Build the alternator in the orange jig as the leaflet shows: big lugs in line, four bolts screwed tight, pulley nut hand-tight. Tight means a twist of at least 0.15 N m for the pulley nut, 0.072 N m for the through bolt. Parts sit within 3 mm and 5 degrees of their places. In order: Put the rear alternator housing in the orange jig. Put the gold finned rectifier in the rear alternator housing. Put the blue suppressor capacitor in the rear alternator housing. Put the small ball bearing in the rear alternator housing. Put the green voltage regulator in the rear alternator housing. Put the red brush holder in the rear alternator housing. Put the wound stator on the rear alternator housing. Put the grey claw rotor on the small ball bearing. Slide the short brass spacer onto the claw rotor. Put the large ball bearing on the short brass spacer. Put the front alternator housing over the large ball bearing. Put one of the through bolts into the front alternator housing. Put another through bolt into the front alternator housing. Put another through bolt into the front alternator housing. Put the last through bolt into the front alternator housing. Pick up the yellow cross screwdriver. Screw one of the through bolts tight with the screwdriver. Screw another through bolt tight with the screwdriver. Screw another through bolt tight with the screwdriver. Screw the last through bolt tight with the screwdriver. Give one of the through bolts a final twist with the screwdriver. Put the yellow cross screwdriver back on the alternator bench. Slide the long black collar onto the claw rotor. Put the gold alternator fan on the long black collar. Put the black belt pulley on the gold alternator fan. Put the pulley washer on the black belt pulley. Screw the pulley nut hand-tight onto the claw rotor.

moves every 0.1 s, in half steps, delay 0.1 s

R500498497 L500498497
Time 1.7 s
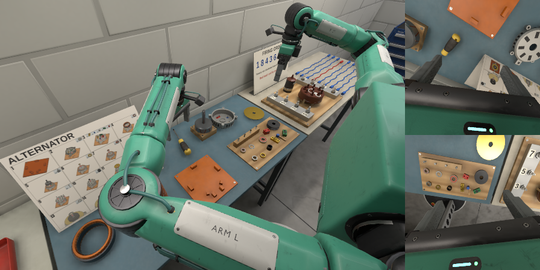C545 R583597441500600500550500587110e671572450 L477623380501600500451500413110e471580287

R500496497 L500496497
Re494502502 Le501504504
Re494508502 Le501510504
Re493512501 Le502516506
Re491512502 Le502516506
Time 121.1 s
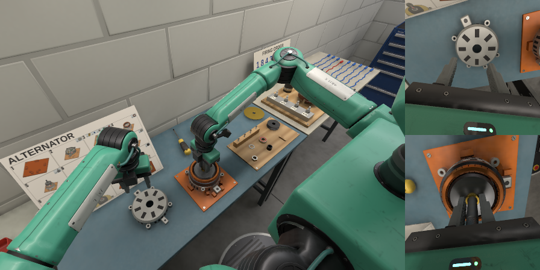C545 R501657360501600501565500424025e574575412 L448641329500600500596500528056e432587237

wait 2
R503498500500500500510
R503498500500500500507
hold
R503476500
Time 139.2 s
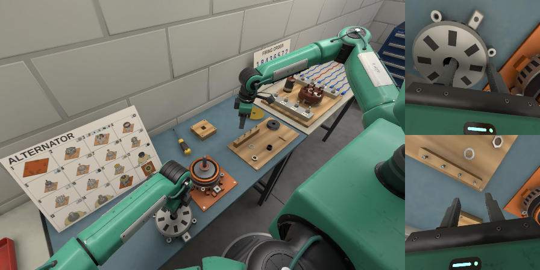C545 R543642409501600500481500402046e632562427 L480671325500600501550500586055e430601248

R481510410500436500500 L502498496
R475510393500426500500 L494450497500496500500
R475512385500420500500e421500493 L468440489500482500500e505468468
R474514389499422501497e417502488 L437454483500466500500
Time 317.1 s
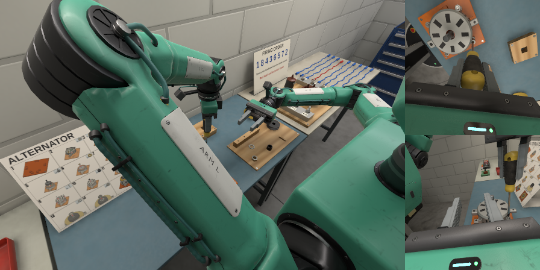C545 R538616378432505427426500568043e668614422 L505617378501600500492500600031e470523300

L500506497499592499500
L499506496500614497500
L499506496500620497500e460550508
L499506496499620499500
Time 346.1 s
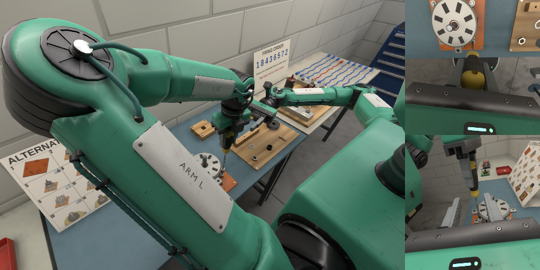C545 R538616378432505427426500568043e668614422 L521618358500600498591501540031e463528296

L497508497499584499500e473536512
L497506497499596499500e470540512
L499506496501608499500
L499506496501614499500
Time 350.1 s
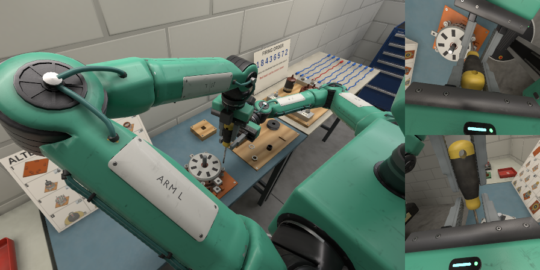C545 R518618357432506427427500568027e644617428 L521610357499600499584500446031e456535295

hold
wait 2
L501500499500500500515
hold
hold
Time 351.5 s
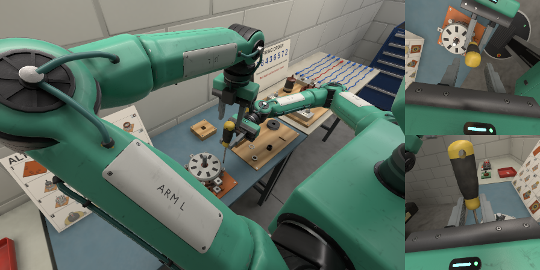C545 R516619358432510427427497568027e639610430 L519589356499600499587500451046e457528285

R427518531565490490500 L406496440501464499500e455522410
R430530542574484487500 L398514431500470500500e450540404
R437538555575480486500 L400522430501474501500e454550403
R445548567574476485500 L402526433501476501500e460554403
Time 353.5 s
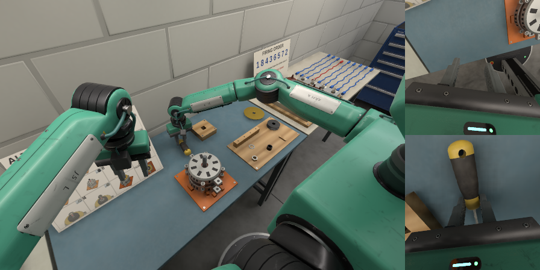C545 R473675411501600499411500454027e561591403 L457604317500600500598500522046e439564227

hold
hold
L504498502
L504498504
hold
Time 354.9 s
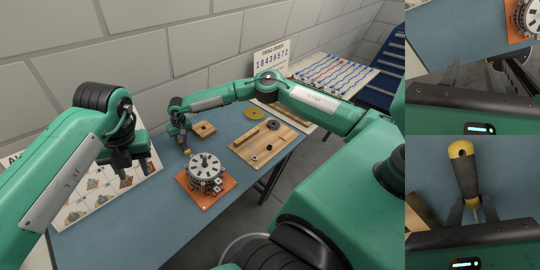C545 R473675411501600499411501454039e561591403 L457604318500600500598500522046e439563228

hold
hold
R504480499499500501500
R503456497
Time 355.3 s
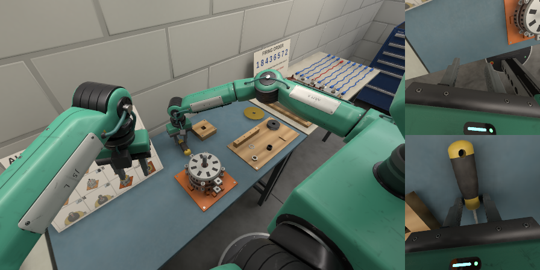C545 R473675411501600499411501454038e561591403 L457604318500600500598500522046e439563228

R521438496500498503500
R550438494
R582448493500498500500
R605468491500496500500
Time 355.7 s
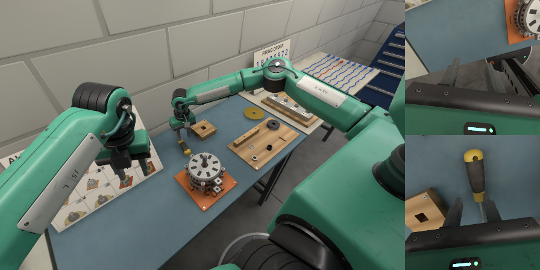C545 R479664410500600499412499453038e567582408 L457604318501600500598499522046e439563228

R615484490
R619492488
R619496488499498499500
R618498487e590468530
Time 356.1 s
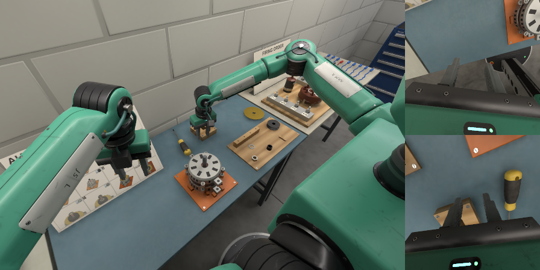C545 R503660408500600499413499451038e587571419 L457604318501600500598499522046e439563228

R619500488500498500500e590470524
R619498488500498500500e593476522
R619498488499498499500e592482517
R618498490499498499500
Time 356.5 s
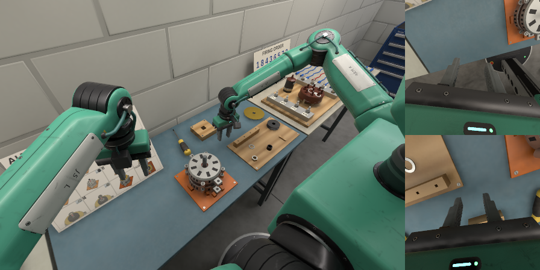C545 R527660406499600500413499450038e607564424 L457604318501600500598499522046e439564228

R618500490500498500500
R619500488500498500500
R616500488500498500500e616524508
R616502488e629552507
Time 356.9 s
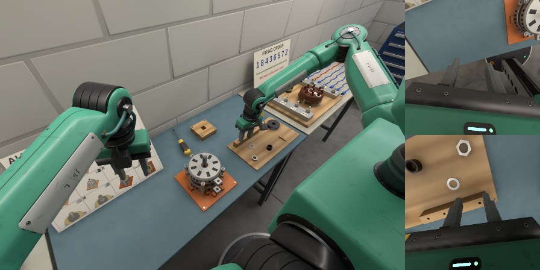C545 R555660404499600500414499449038e636563427 L457604318501600500598499522046e439564228

R613504491501498499500e629554498
R611506491e623544487
R586508492500498500500e597542482
R561512494e565538484
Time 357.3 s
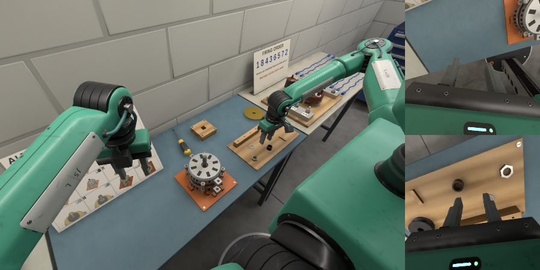C545 R576662402499600500415499448038e657571426 L457604318500600500598500522046e439564228

R531510498500498497500e527522493
R511504497e508508500
R500500497500498500500e499500501
hold
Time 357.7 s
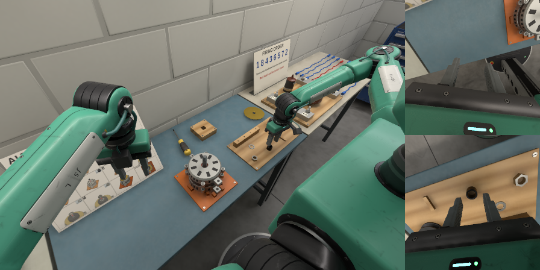C545 R582664402500600500415500447038e667577424 L457604318500600500598500522046e439564228

hold
hold
hold
R503500500
R504500501
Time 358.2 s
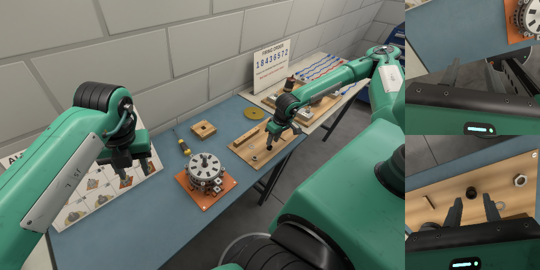C545 R582664402500600500416499446038e667576424 L457604318500600500598500522046e439564228

hold
hold
hold
R499522501
R498544504501502499500
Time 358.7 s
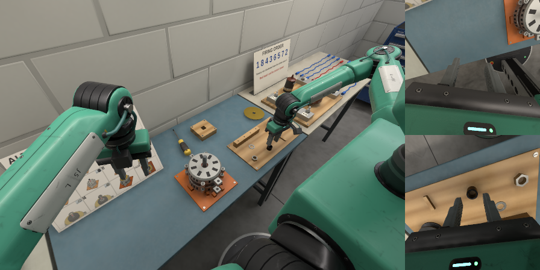C545 R582664402500600500416499446038e667576424 L457604318500600500598500522046e439564228

R500544503e484530510
R501530501e497534506
R503516500e506522503
Re501508501
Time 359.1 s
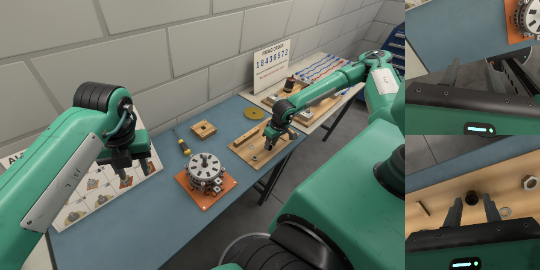C545 R581672403501600500415501447038e665582425 L457604318500600500598500522046e439564228

hold
R501498499500500500462
hold
R501498499
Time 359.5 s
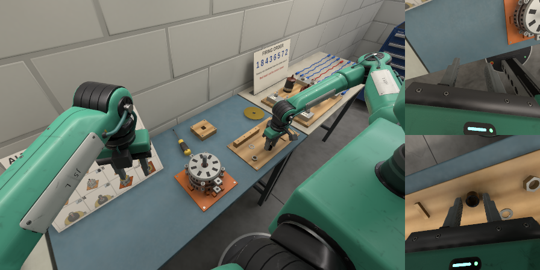C545 R582673403500600500415500447035e665583425 L457604318500600500598500522046e439563228

hold
hold
hold
R500466497
R496434496
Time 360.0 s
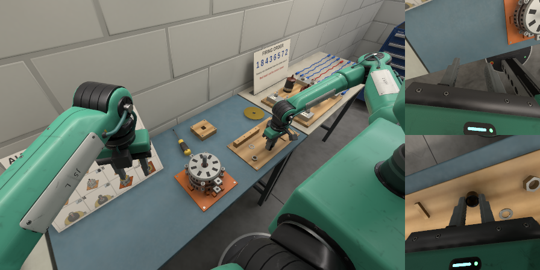C545 R582672403500600500415500447024e665583425 L457604318500600500598500522046e439563228

R480412488
R464404479e467450504
R445412469e436444509
R429426460
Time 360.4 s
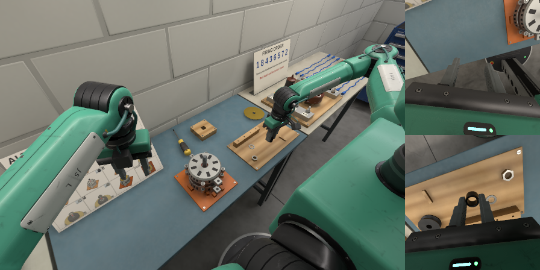C545 R576653400500600500415500447024e664576425 L457604318500600500598500522046e439563228

R415444454
R409458451500500500500
R406470449e375466503
R404474446
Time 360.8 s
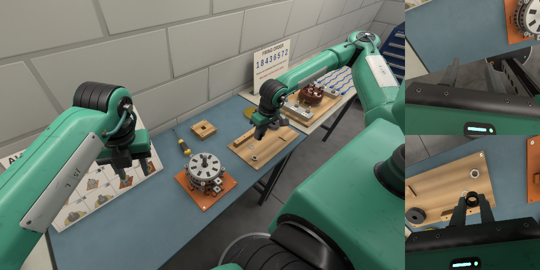C545 R557642390501600500415501447024e643566427 L457604318500600500598500522046e439563228

R405478447
R403478449501500501500
R403478449
R402478447e389486468
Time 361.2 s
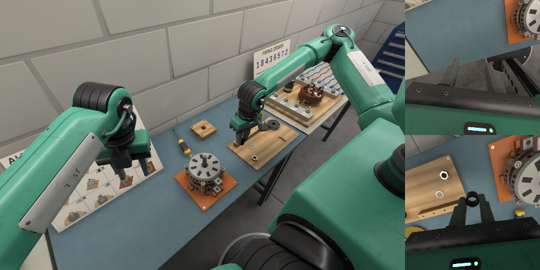C545 R535638378501600501415501447024e616561425 L457604318500600500598500522046e439563228

R405480447e395488462
R405478450e399492458
R408480450
R413486453
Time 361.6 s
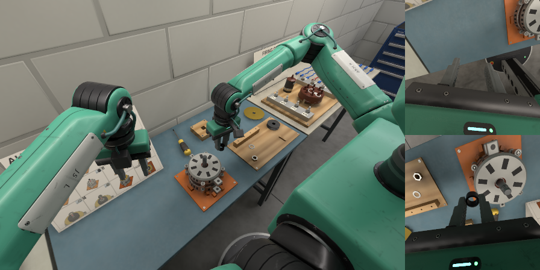C545 R511633366501600501415501447024e588558415 L457604318500600500598500522046e439563228

R434498463
R459506478
R483506491
hold
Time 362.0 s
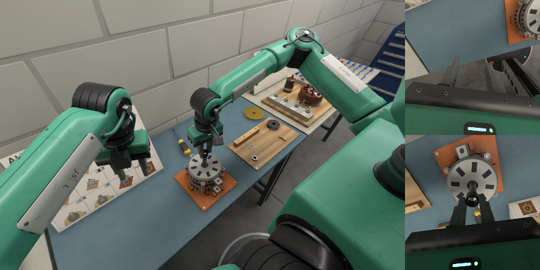C545 R501634360500600501415501447024e578559409 L457604318500600500598499522046e439563228

hold
hold
hold
hold
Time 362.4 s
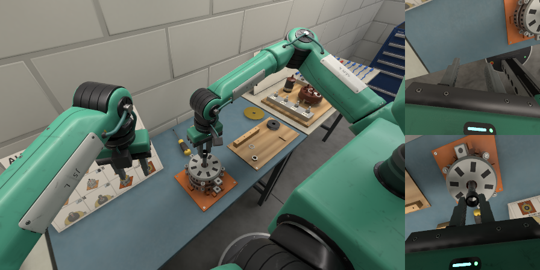C545 R501634360500600501415501447024e578559410 L457604318500600500598500522046e439563228

R504500499
R507502499499498499500
R506504500
R504504502
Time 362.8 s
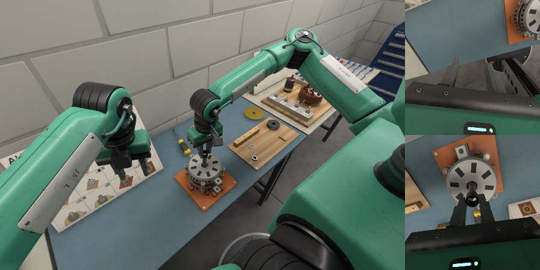C545 R501634360501600501416501446024e578559410 L457604318500600500598500522046e439563228

R503508500
R504516499
R504532499
R501548499
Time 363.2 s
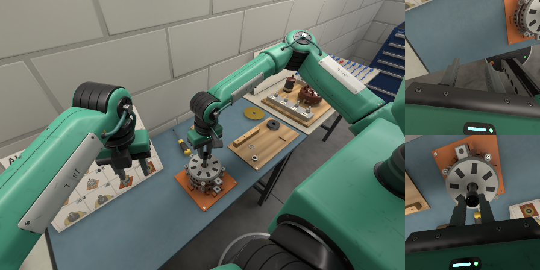C545 R501637360501600501416501446024e578561410 L457604318500600500598500522046e439563228

R501556499
R504556499
R504538499
R503520500
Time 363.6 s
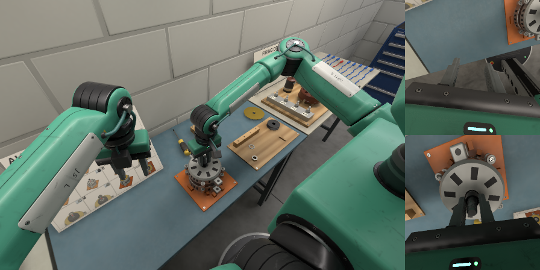C545 R501649360501600501416501446024e575567411 L457604318500600500598500522046e439563228

hold
hold
hold
R503502500500500500510
R503502500500500500508
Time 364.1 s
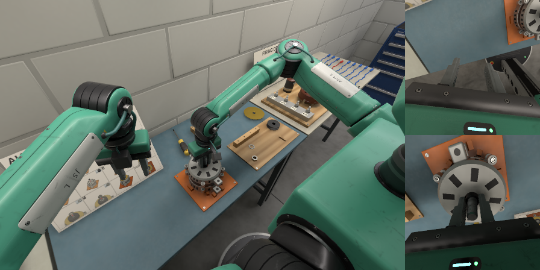C545 R501650360501600501416501446024e575568411 L457604318500600500598500522046e439563228

hold
hold
R504492499
R504466499
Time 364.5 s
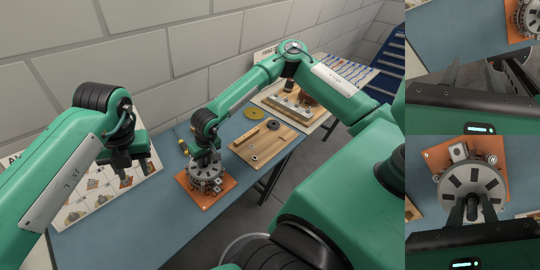C545 R501651360501600501416501446032e575568411 L457604318500600500598499522046e439563228

R504436502
R508420511504500504503
R518424527508498506505
R540448559511496509500e560460520
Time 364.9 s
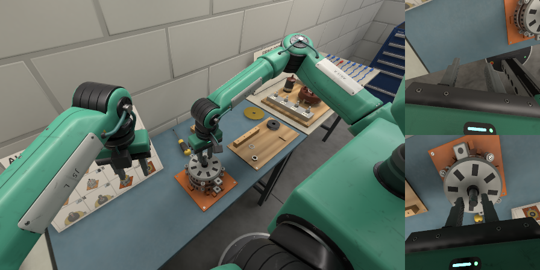C545 R502640361500600502416501446035e578562411 L457604318500600500598499522046e439563228

R559478590511498509500
R569500603510498507500
R570508605510498507504
R569512603510498507500
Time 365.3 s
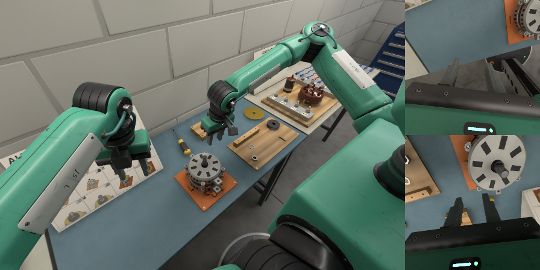C545 R512634378494599509417500445037e595557418 L457604318500600500598499522046e439563228

R567512602510498507503e601510530
R569512600511496506500e600510523
R569510603513496507503e601516519
R569512603511498509500e600522515
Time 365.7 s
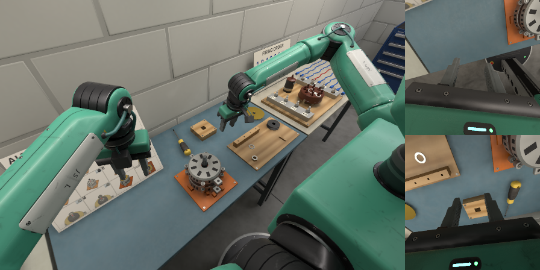C545 R527636401488598516418500443044e618559425 L457604318501600500598499522046e439564228

R569514603511498509503e602526511
R567512602511496509500e598526503
R569512603513498507500e596528499
R567512605513498507500e592532495
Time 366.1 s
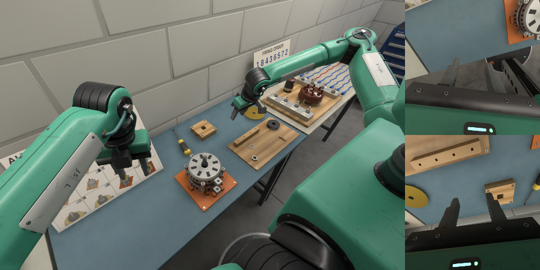C545 R543640426481595525420499440050e646565427 L457604318500600500598499522046e439563228

R567514602511498509505e587530489
R567518602511498509500
R564524599511498509503
R562542596514496509500
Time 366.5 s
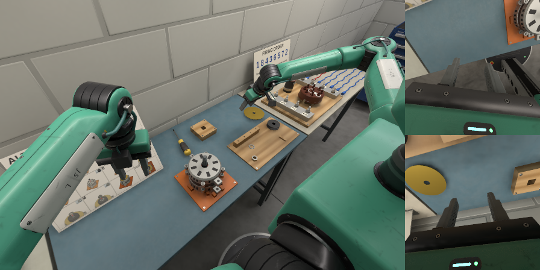C545 R557644449475591532421499439058e664573424 L457604318500600500598500522046e439564228

R555558586515496510500e550538488
R542578567515496510500
R529590550514498512500
R516580526511498509500
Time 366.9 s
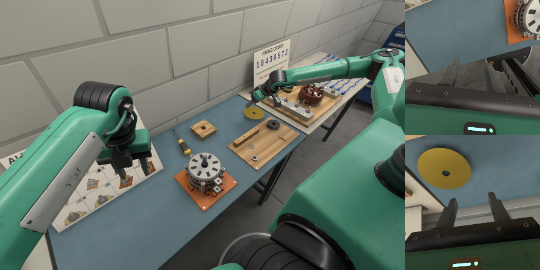C545 R567655465468586539422500437058e672579422 L457604318500600500598500522046e439563228

R505556509508498506500
R500528500
hold
hold
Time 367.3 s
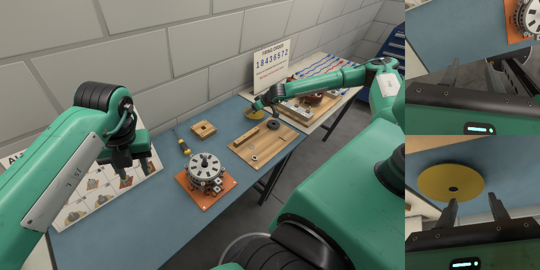C545 R569669468464582544423500436058e673587423 L457604318500600500598500522046e439564228

hold
hold
hold
R503510497501500501500
R504522493500500503500
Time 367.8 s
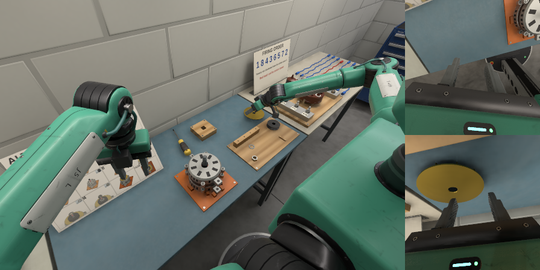C545 R569669468464582544423500436058e673587423 L457604318500600500598500522046e439564228

R504526493e490506504
R499522496
R480510485
R462502470
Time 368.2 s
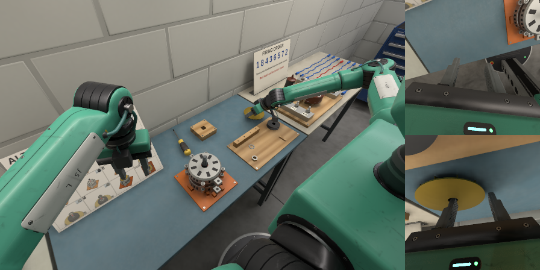C545 R569674468463582544423500436058e672588423 L457604318500600500598500522046e439564228

R444498456
R435498449e443502521
R429498446e430500523
R429498446e426504521
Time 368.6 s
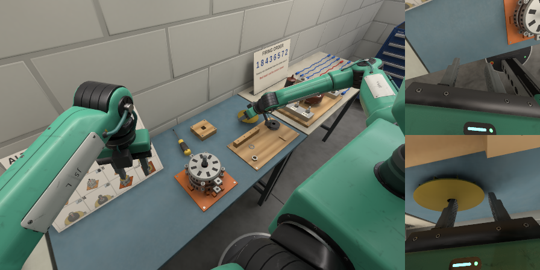C545 R557674458463582544423500436058e663589426 L457604318500600500598500522046e439564228

R430500448e428508517
R432500446e429506516 L503498497
R436498451e430510511
R440496455e431506508
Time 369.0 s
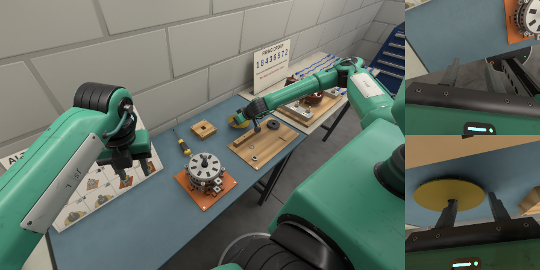C545 R539674446463582544423500436058e645590431 L457604318500600500598500522046e439563228

R458502465
R471498475
R488500487
hold
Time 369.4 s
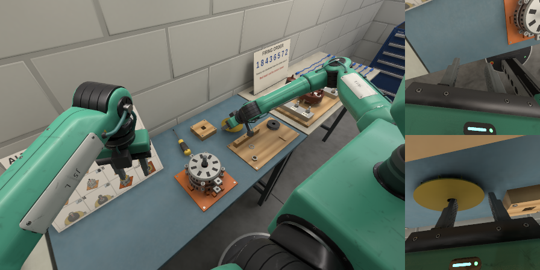C545 R533674441463582544423500436058e638591432 L457604318500600500598500522046e439564228

hold
hold
R503484503492508497506 L521512524500520500503
R507470507479518492521 L540524550497542500508
R515470524465532487500 L555536572496558501500e491454592
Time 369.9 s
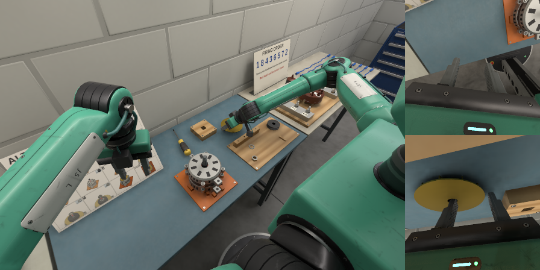C545 R533673441465583543422499438058e637590432 L458605319501600500599499517049e439563230

R525482543454542481515 L562540582497566500505e494456606
R529484559448546481500 L568542585497572500500e498466619
R528486564447548482513 L568544588497572500505e502476626
R524492551449546482500 L566542586497572500500e506486627
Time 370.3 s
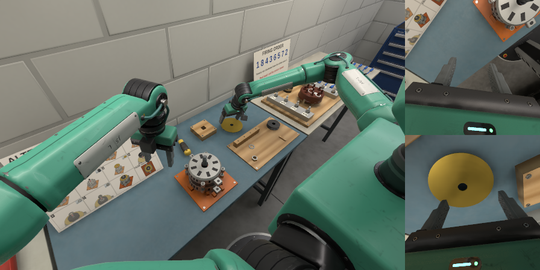C545 R537668450485597521407494464093e634586432 L471614336499600497595500470059e437554252

R520500536452542482500 L568542588499572501505e511494630
R512506516462532486500 L566544586499572501500e519502629
R506506503475522491500 L566544586499572501505e524510624
R504504496489512494500 L566542586499572501500e529518622
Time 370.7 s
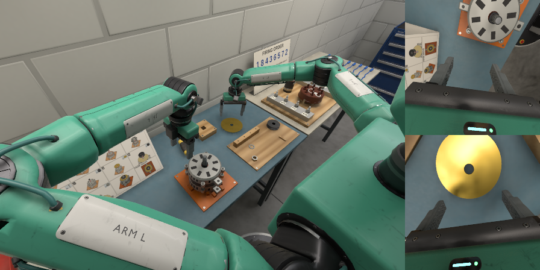C545 R540668458498599490400498495106e627590432 L484623355496600496567499426069e440552279

R503500497497504497500 L566542586501570501505e534524617
L565542588501572501500e540528611
L563542586500572503505e546532606
L565542588500572503500e549536600
